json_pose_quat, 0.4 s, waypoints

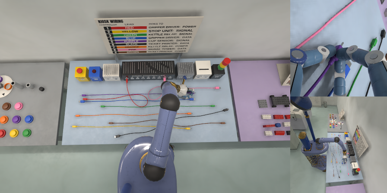R 541 -310 28, -1 -81 -59, -87 -28 40, 5, tips 0 -13 144, 4 2 140, -11 9 144. Base. Camera 189 39 1264, 26 0 -97, -3 -100 0
{"arm": {"position": [0.541, -0.310, 0.028], "rotation": [0.395, 0.769, -0.450, 0.225], "gripper": 0.005, "thumb": [0.000, -0.013, 0.144], "index": [0.004, 0.002, 0.140], "middle": [-0.011, 0.009, 0.144]}, "base": [0.000, 0.000, 0.000]}

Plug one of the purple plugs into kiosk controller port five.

{"arm": {"position": [0.539, -0.309, 0.035], "rotation": [0.395, 0.769, -0.451, 0.224], "gripper": 0.000, "thumb": [0.000, -0.008, 0.142], "index": [0.004, 0.002, 0.141], "middle": [-0.004, 0.001, 0.140]}}
